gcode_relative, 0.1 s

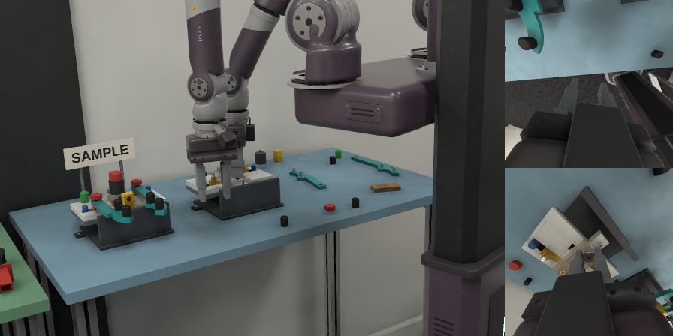R 456 48 88, 0 0 -100, -69 72 0, 21. L 298 259 119, 1 0 -100, -51 -86 -1, 39. Base. Camera -671 1072 527, 70 -66 -27, -70 -71 -5

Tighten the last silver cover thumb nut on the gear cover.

T1 G91 G1 X0.0 Y0.0 Z0.0 A0.0 B0.0 C0.0 S0.5
